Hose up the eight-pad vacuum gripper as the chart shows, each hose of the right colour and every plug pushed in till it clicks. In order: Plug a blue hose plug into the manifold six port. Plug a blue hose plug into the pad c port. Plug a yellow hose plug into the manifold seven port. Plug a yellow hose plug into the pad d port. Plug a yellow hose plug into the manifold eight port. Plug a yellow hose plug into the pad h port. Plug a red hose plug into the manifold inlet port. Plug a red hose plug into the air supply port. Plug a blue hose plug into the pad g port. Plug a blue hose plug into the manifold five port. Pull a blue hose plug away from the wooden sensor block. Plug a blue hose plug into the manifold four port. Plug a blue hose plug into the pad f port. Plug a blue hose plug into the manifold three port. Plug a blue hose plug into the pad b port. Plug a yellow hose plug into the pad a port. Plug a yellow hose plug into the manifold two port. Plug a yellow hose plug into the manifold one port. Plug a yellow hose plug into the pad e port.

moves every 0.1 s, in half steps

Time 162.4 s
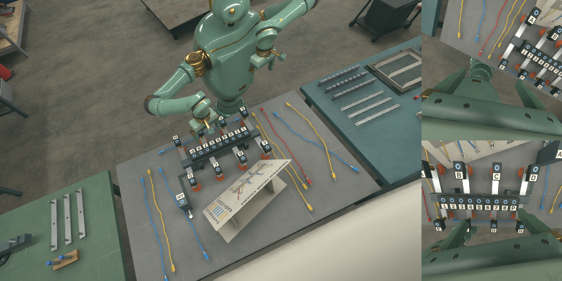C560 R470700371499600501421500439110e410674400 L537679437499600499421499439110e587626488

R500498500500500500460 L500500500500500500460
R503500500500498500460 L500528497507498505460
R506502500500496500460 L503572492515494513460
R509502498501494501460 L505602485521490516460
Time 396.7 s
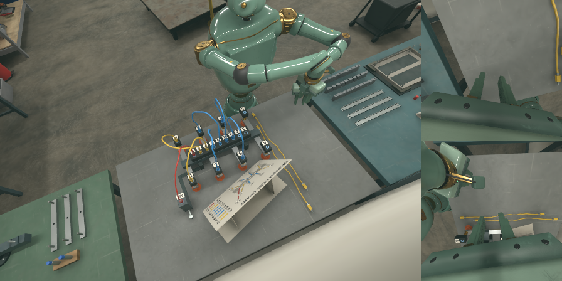C560 R585700412500600500556500417030e515659421 L597743441498599489401499511030e648693496

R493488490496486504500 L421550564523490498500
R495488488496486504500 L421544559526488498500
R495486488497486503500 L423536549530486500500e454520444
R493486490496486504500 L427526526531484501500
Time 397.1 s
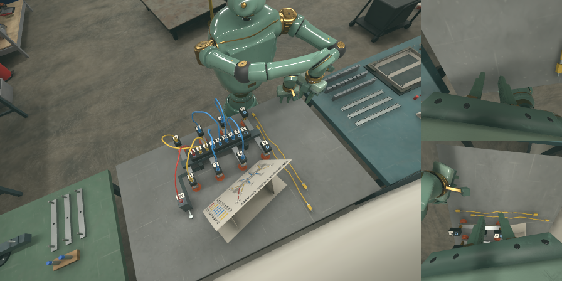C560 R584698409497600497564500424030e516658422 L580754454499600506400499502030e640697485

R493486490496486504500 L430516507530480503500
R495486488496486504500 L437504490530478503500
R498486489497486503500 L444494481528478504500
R498486489497488503500 L449484468527478505500
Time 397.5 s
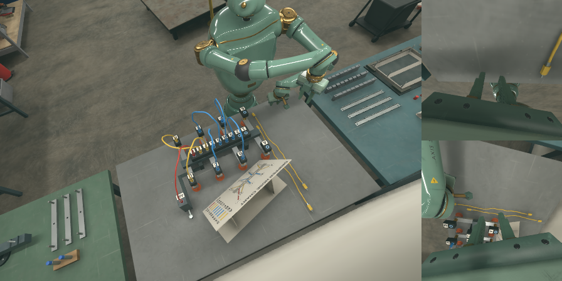C560 R583695406495600494573500432030e517657424 L564756453494595531401499485030e628697473

R496486490496488504500 L452478460527478508500
R496486490496486504500 L457474453527476508500e451492464
R498486489496486504500 L461472449525476507500e450496470
R496486487494486503500 L461470446524476508500e448492469
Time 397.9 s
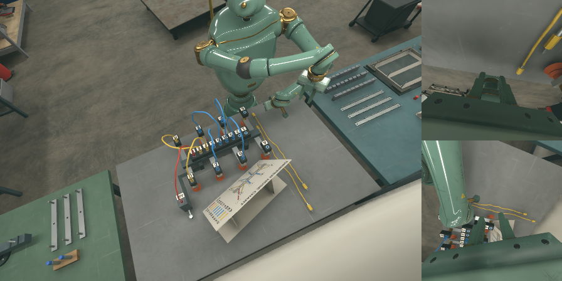C560 R582692404493599491579500438030e519655426 L556752445484587546405499469030e617695465

R495486488494486503500 L459472446524476511500
R493486490496486501500 L457478447522476512500
R495484491497488503500 L460488453522478512500
R495486491497490503500 L466506472517482509500e451524491
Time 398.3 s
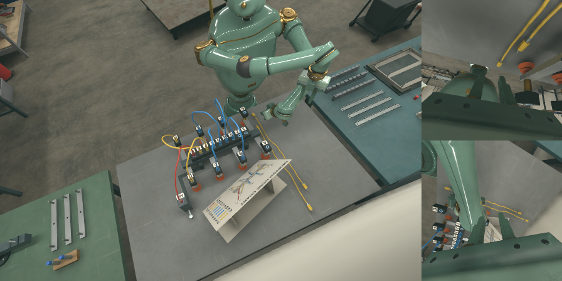C560 R581689401492599487585499447030e519654426 L547747433468576557412499453030e603694458

R496490496496490501500 L473524492510488507500e469538501
R497494497 L481530503e484534506
R499498499499496501500 L491526505500498500500
L496514504
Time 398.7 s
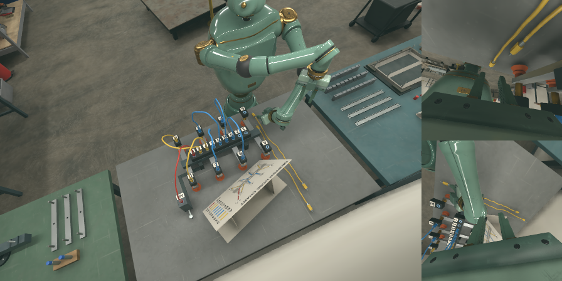C560 R580687400492598484588500453030e518654426 L542752431461570559416499446030e598700459

hold
R499498501 L500500503
hold
hold
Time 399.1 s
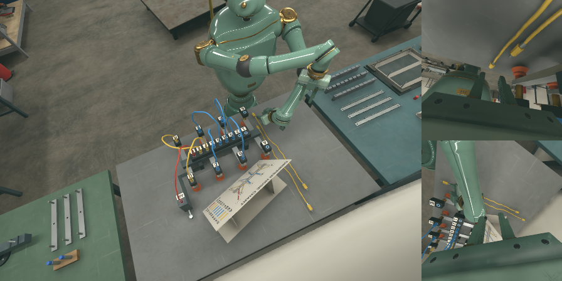C560 R580687400492598484588500453030e518654426 L542752431461571559416499446030e598701459

hold
hold
R500500503 L501500501
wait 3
L485522519500510500500
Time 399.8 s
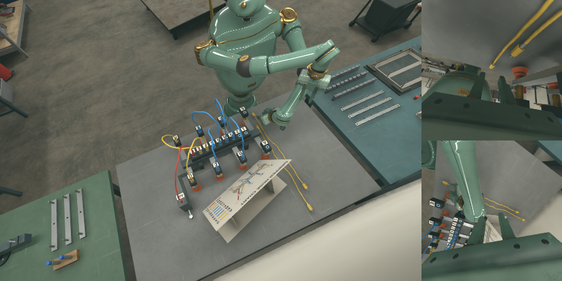C560 R580688400492598484588500453030e518654426 L542753432461571559416499446030e599701459

R501498501 L471544537500520500500
L467552547500520500500
L473548544500512500500
L480540535500506500500
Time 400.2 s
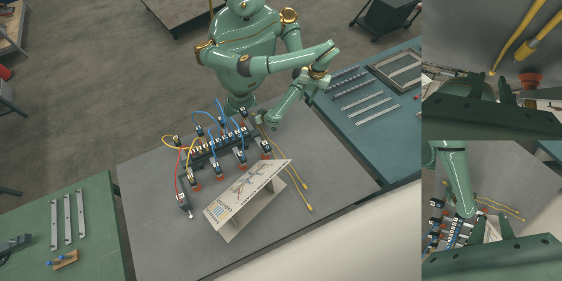C560 R581687400492598484588500453030e519654426 L537762439468570564410499456030e594707461

L488530522
L492518512
L498510507
L500504503
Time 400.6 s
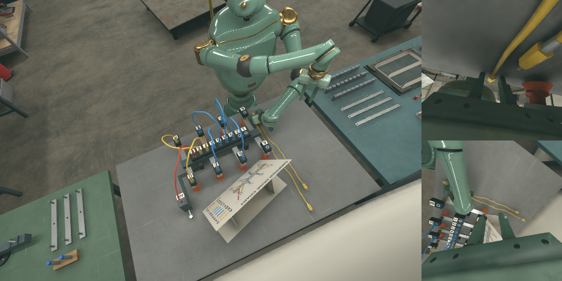C560 R581687400492598484588500453030e519654426 L534767443469570564409498458030e593710462

hold
L500504503500500500470
hold
hold
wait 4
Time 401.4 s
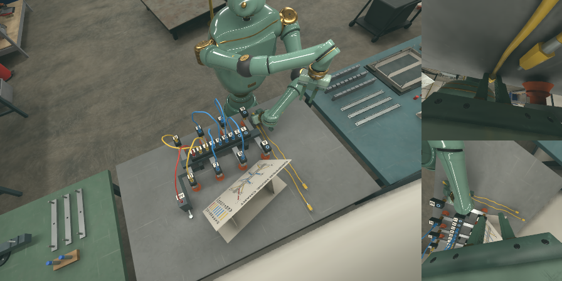C560 R581687400492598484588500453030e519654426 L534767443469570564409498458015e593710462

Re494484503
Re490468507
Re490466509
Re494470511
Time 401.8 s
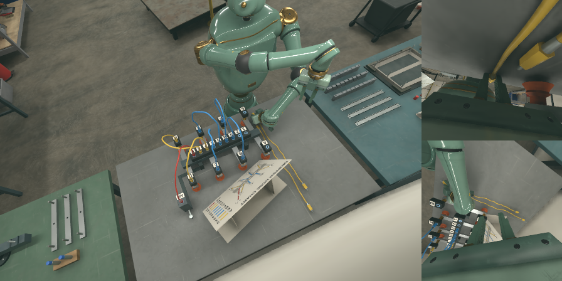C560 R581688400491598484588500453030e517649427 L534767443469570564409498458015e593710462

Re495472513
Re498470515
Re499476514
hold
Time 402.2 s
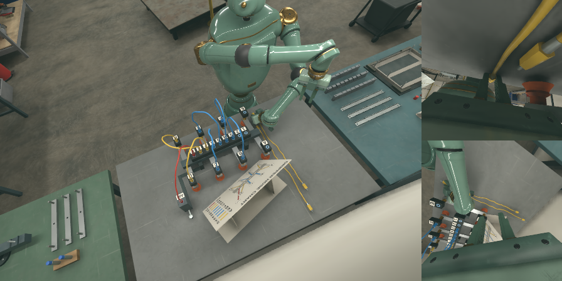C560 R581687400492598484588500453030e517643430 L534767443469570564409498458015e593710462

hold
hold
R492540485504504496500e484526471 L502494509
R484582471510508493500e473556446 L505484517500502500500
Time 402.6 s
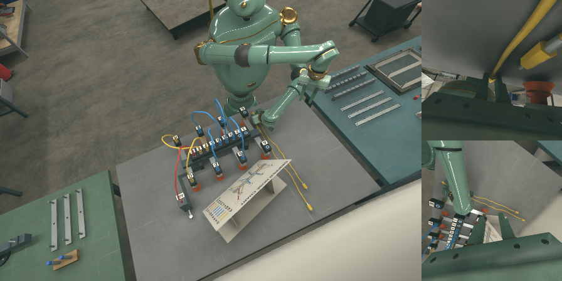C560 R580691399492599485588499452030e516645428 L535767444469570564409498458015e594710462

R482600465513510493500e470568446 L508480520500504500500
R483596467512510492500e476560456 L513482526500504500500
R481594471510510493500 L514486533500504500500
R480592472510510493500 L513492532500506500500
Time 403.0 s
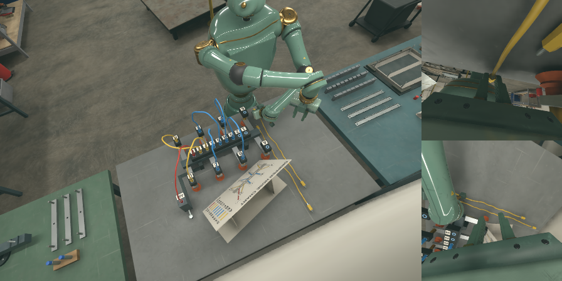C560 R577712392496600495584500445030e510658418 L537763449471571564408498461015e601709464

R479592468509508492500 L513496529501506499500
R477592466507506493500 L513494529503504500500
R477592469 L514494530501504501500
R480592472500498500500 L516496529500506500500
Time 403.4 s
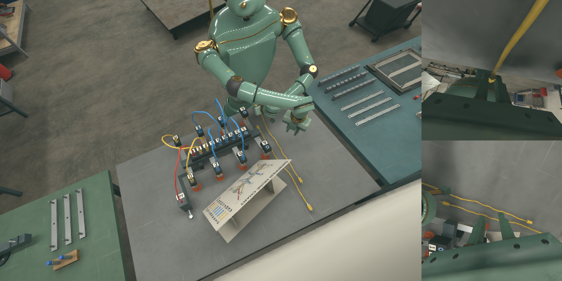C560 R572732385500600501581500442030e506671414 L540762456473571566407498464015e607709466

R484584474493490504500e504542502 L516498529500506500500
R488570475485482508500 L513500529501506499500
R494546481480476510500 L513498532
R498528489477474510500 L513498532500504500500
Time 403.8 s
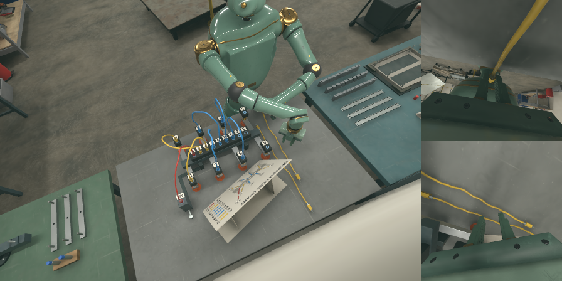C560 R569748379496600492588500452030e508679415 L543762462476571567405499468015e611709468

R500512494474474510500 L514498530500506500500
R500504497474474510500 L516500532500506500500
R501498499476476509500 L514500533500506500500
R503494500476476509500 L514500533500506500500e516510515
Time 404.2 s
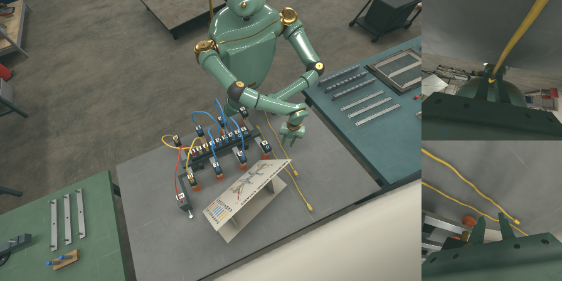C560 R569750378492596475594499467030e507678414 L546762468478571567404499471015e615710470

R504492502476476506500 L513498532
R507490502474476505500 L513500529500504500500
R507492502474476505500 L514500528501506499500
R507494502473476503500 L517500530501506499500
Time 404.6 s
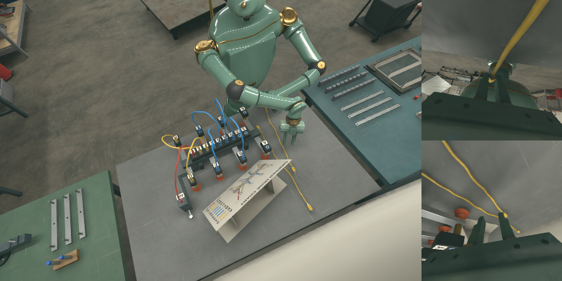C560 R570749378495588453599499488030e506675414 L549762475481571568403499475015e619711473

R508496500474476502500e496484498 L517498530500506500500
R510496499476476500500 L514498530501506501500
R509498498475476499500 L516498529500506500500
R509504495475476499500 L516498529500504500500
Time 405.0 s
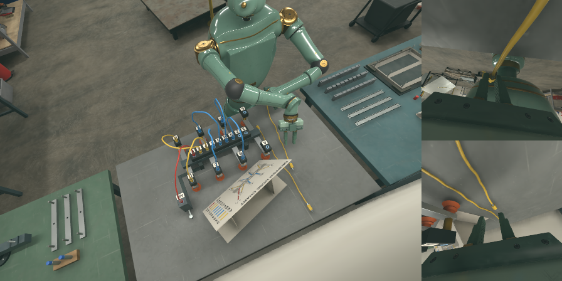C560 R572748377505577437600499506030e504673413 L553762481484571569402498479015e623711476

R509516492480480499500 L512498525500504500500
R510526488487486498500 L509500519
R506528486493494498500 L507500513501502499500
R500524489 L505498509
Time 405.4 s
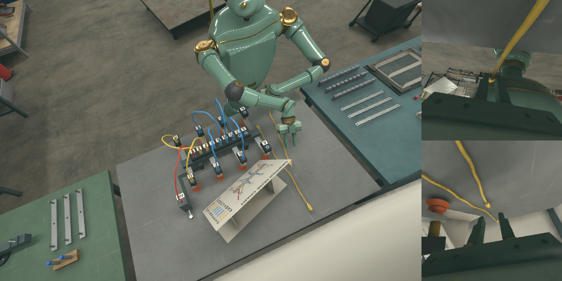C560 R574752374512571430599500517030e504677413 L555762485486571569402499481015e625711478

R499512493 L501498504
R499504499
hold
hold
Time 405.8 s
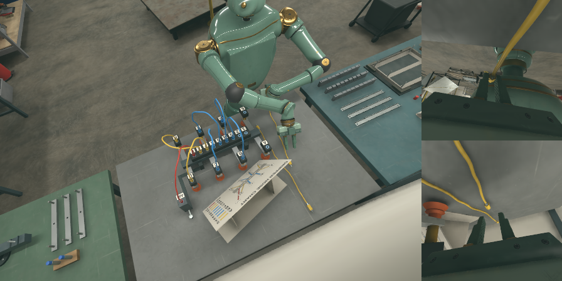C560 R574755373512570430599499517030e505679413 L555762486486571569402499481015e625711478

R495520480499498499500
R492542459
R494552449500498500500
R502550452
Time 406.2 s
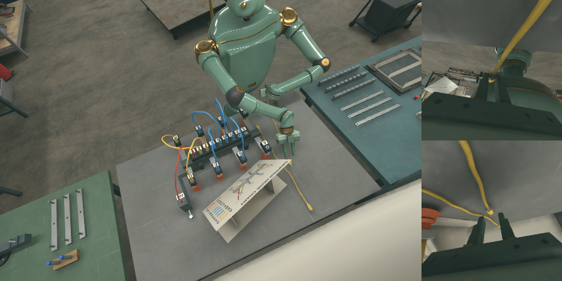C560 R573764364513570430598499518030e505685414 L555762486486571569402499481015e625711478

R504542466
R504528480
R501516486
R499510490
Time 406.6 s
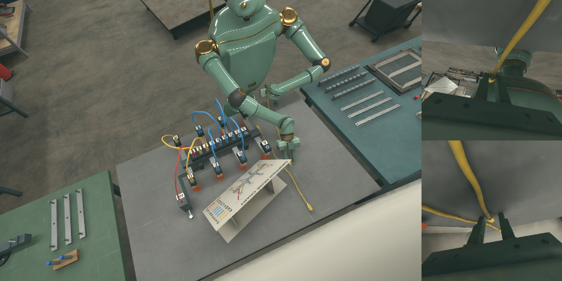C560 R574769360513570430598499518030e507692416 L555762486486571569402499481015e625711478

hold
hold
hold
R501502499500500500470
hold
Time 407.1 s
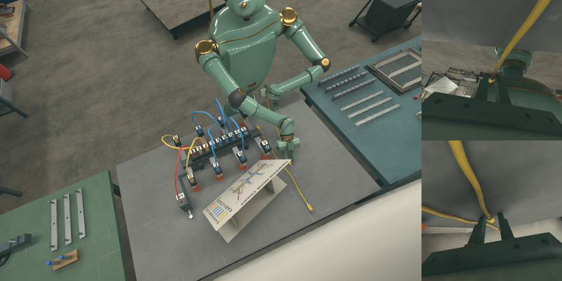C560 R574769359514570430598499518015e507692417 L555762486486571569402499481015e625711478

hold
hold
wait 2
R497476511506508500500 L512488492492502500500
R495452524514518501500 L525478486483502499500
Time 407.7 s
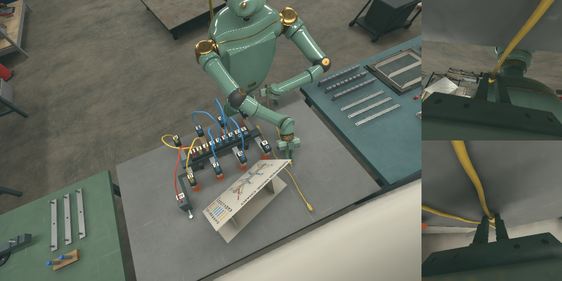C560 R574768360512571430599499516015e507691416 L556761486487572568402499482015e626710478

R496456531518524502500 L529474484482502498500
R496476537521528502500 L530474486483502496500e526476511
R498488537523530501500 L530474483482502498500
R498490537524532500500 L531474480482500498500
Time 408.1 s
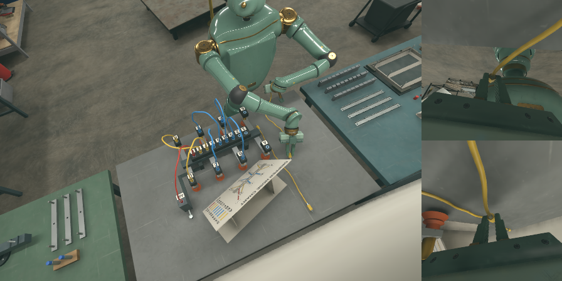C560 R573762367499580441600499496015e510687417 L563755482488581557401498483015e633704481

R500490538523532498500e523492514 L530472483482500495500
R500490538521530497500e521490511 L529470484482502495500
R500490538523530495500 L529470484482502498500
R501490540522530494500 L530472483482500498500
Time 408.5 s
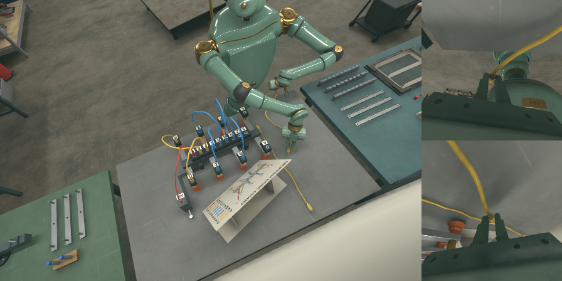C560 R573760375490588454597499476015e514685419 L569750479491588547401498484015e638697483

R501488537522530494500 L532470484483502496500
R501484534520530492500 L532468484483502496500
R503480530520532490500 L531470480482502498500
R503476527520532490500 L529472476480502496500
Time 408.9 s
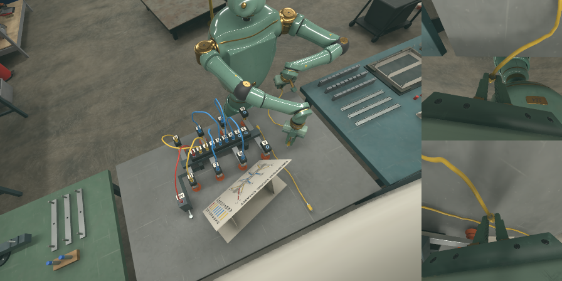C560 R574757384487596474587499451015e514684419 L576743474493594533401497486015e644690488

R506470524519530488500 L529470476482502495500
R506466522516530488500 L528468474483500496500
R508460517516532488500 L527468470482500498500
R511454515516532488500 L527470467482502498500e512488519
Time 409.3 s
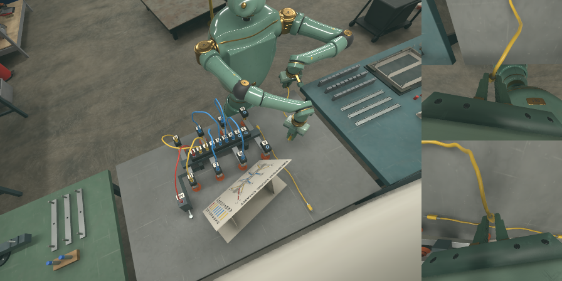C560 R576749388491599489573499432015e513680418 L583736468495598519401498487015e647684492

R509446510515532486500 L526474460483504496500
R508438506513532485500 L525476456485502498500
R507430502512532484500 L522476453485502498500
R510422499511532485500e479456492 L518476454485504498500
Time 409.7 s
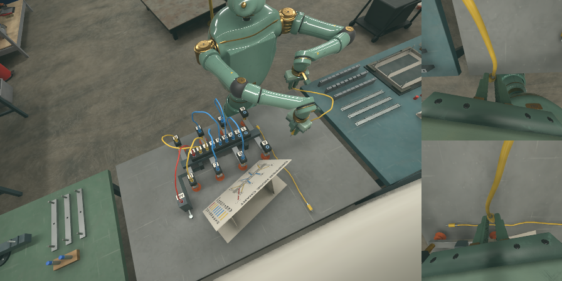C560 R578736390501600500554499416015e510674416 L588731459497600508401498489015e648682494

R510416493509532483500e485452492 L516478453487504498500
R510414491509532483500 L515480451489502500500
R509414489508532482500 L515480451489502500500
R508414488506532483500 L516480453487502498500
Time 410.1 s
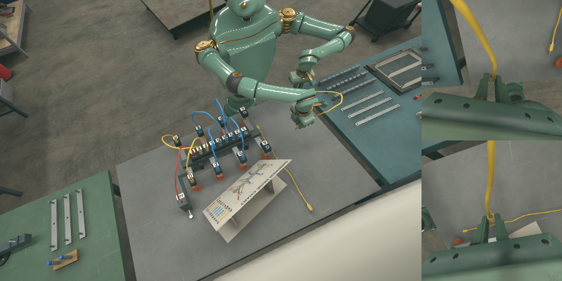C560 R581717387514599505532500405015e506664414 L592726448498600499400498491015e648681493

R509412486504532483500 L516480453489502497500
R512416486504530483500 L516482455490504498500e493506490
R509446492503520489500 L510490472
L503498492497500500500
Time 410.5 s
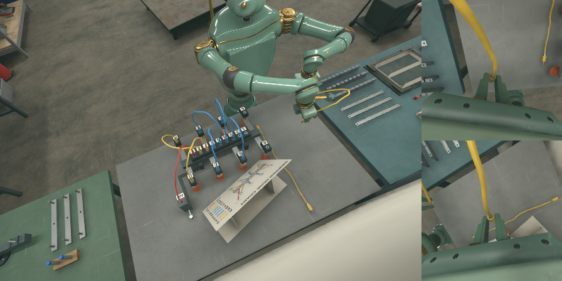C560 R583701385526597504512501401015e503657415 L595723440499600493400498493015e647682491

hold
R499500501
hold
hold
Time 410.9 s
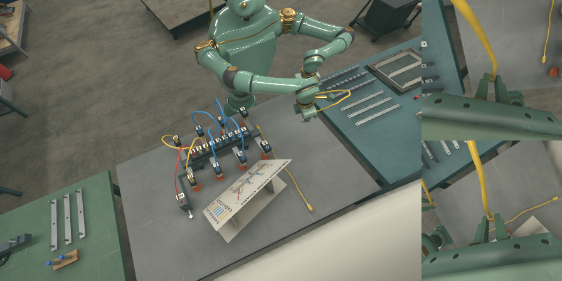C560 R583701385526596504511501401015e503657415 L595723439499600492400498493015e647682491

hold
B499500495
B496500482
B492499466
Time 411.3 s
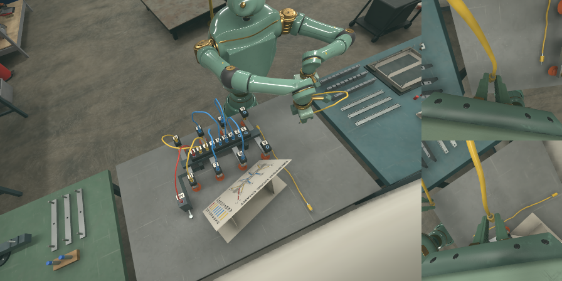C560 R578701383526597503508501400015e501657416 L592723438498600492400498497015e646682489

B489499451
B487499440
B486499435
B487500436
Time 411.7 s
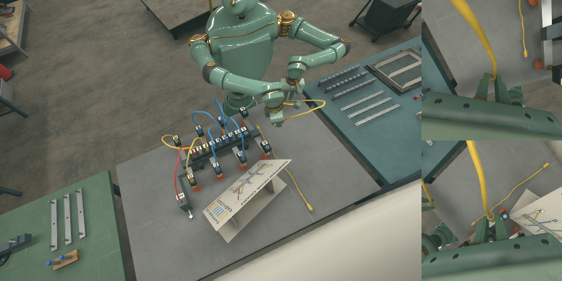C560 R549701380526596498490501401015e481657425 L573723431497600493401498515015e636682472

B488500442
B490499454
B493499469
B497500487
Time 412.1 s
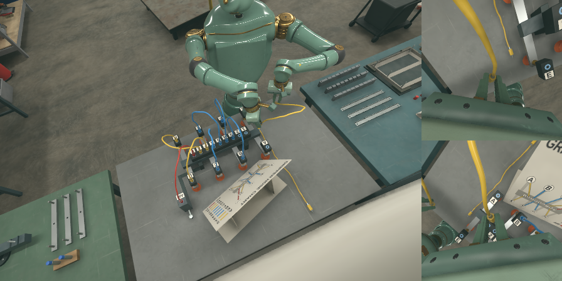C560 R530701381526596495478501403015e466657435 L560723429497600493404499527015e627682460

hold
hold
hold
hold
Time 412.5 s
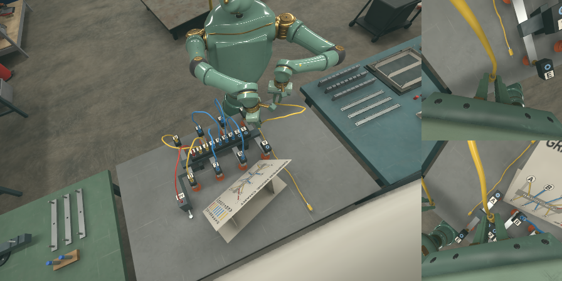C560 R531701381526597495478501403015e466657436 L560723428496600493404498527015e626682460

L499498501
hold
hold
hold
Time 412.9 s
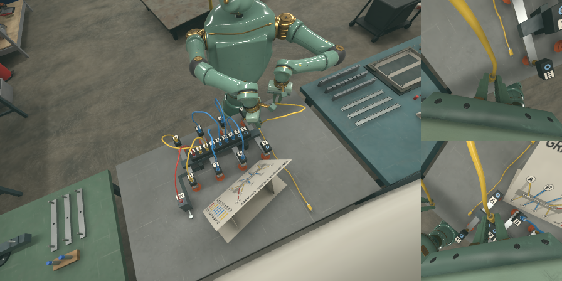C560 R531701381526597495478501402015e466657436 L560723428496600493404498527015e626682460

hold
hold
R506496497497516497500 L501496475493502501500
R512494492497530494500 L504492448489504502500
R513492488498536491500 L503492438487504504500
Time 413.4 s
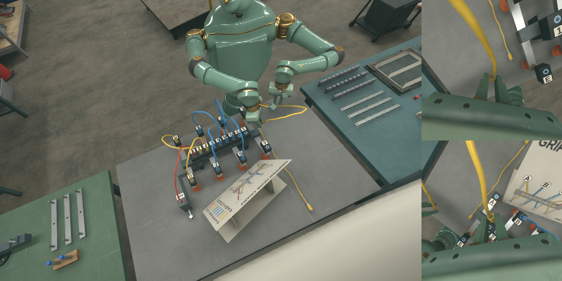C560 R532701380526596492470500405015e465656436 L561722424496599490404499528015e626682459

R513492488496536493500 L500492438484504504500
R512492489496536493500 L500490438483502505500
R509492492495536491500 L500490438483502505500
R506492492493536493500 L500492438484504504500e486526494
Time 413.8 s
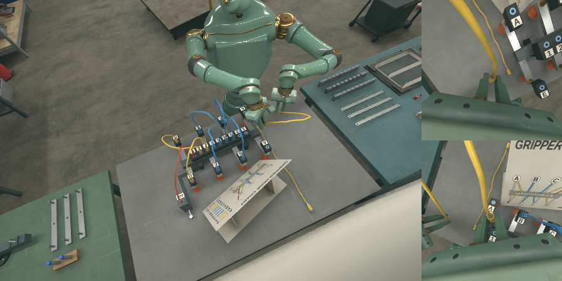C560 R535699377528594482445500416015e464654436 L561721411492598480405499530015e623685458

R505494493493534493500 L499490436484504504500
R503498494493534493500 L500490438483504505500
R499502496493536493500e491478505 L498490439481504506500
R493506501492534494500 L493492439481504506500
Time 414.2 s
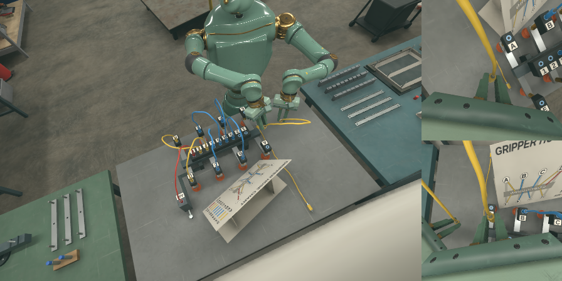C560 R535699374526591468423500436015e462651437 L561719395488594468406499533015e620690456

R486510505490534493500 L487492439481504506500
R478516509489534494500 L483492443480504508500
R472518514489534494500 L478492449480504508500
R469522520489534494500 L474494456478502506500
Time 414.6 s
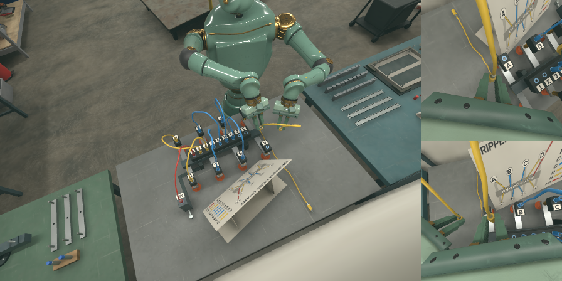C560 R531702376521587455409500459015e456645439 L558718383482588457407499536015e615694454

R465526521487534495500 L469494463477502507500
R461532525486534497500 L466496469478502509500
R458534528483534496500e499466517 L463498474480502508500
R453536529483532496500e506470516 L460504477480502508500
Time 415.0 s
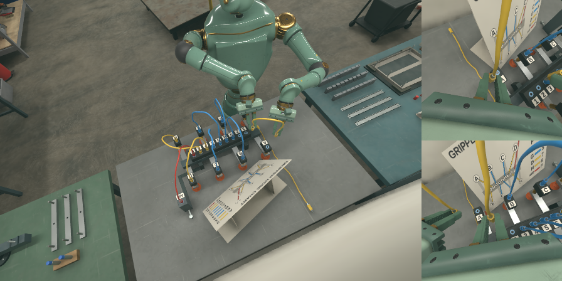C560 R522709380511580441402500483015e454638442 L551717375477580444407500538015e611698453

R449540530485532498500e504492504 L457510480480502508500
R449550530484534501500e506510495 L464524484483502508500
R453558529484534501500e511528485 L474536489487502507500
R469560523489524502500e502548476 L489540494493502504500
